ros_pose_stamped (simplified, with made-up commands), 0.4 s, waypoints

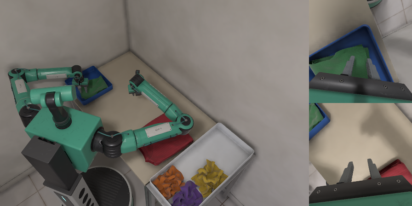R 540 -180 241, 30 17 -94, 51 -86 0, 39. L 551 280 68, 0 0 -100, -38 93 0, 33. Base. Camera -445 -671 1543, 58 22 -79, 35 -94 0
right_pose: {position: {x: 0.5395, y: -0.1795, z: 0.2409}, orientation: {x: -0.950, y: -0.258, z: -0.169, w: 0.045}}
right_gripper: {position: 0.0394}
left_pose: {position: {x: 0.5513, y: 0.2797, z: 0.0675}, orientation: {x: -0.193, y: 0.981, z: -0.001, w: 0.002}}
left_gripper: {position: 0.0332}
base: {forward: 0.0000, left: 0.0000, turn_left: 0.000}

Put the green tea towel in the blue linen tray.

left_pose: {position: {x: 0.5253, y: 0.2748, z: 0.0436}, orientation: {x: -0.039, y: 0.999, z: -0.003, w: 0.001}}
left_gripper: {position: 0.0272}
